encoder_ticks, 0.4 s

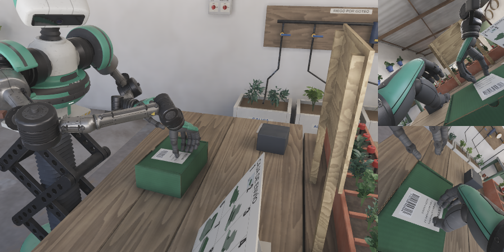R joints 80 32 -76 82 98 -62 -41, 545 -22 888, 0 1 -100, 13 99 1, 31, tips 15 24 125, 21 70 125, 4 70 125, -13 70 121, -28 73 109. L joints 17 43 -57 138 -57 -65 77, 447 72 944, 83 -5 -56, -56 6 -83, 42, tips 15 -19 124, 21 -75 125, 4 -75 125, -12 -75 122, -28 -78 110. Torso joints 232. Base. Camera 916 -908 1406, -33 85 -41, 93 36 0
2961,2414,1188,2978,3161,1339,1587,31,15,24,125,21,70,125,4,70,125,-13,70,121,-28,73,109,2242,2541,1398,3614,1397,1306,2926,42,15,-19,124,21,-75,125,4,-75,125,-12,-75,122,-28,-78,110,232,0,0,2048

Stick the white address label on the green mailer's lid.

2943,2426,1182,3003,3148,1355,1596,26,15,24,124,21,69,125,4,68,125,-13,69,121,-28,72,109,2243,2718,1542,3628,1542,1366,3031,94,15,8,125,21,-104,126,4,-104,125,-13,-101,121,-28,-103,103,232,0,0,2048
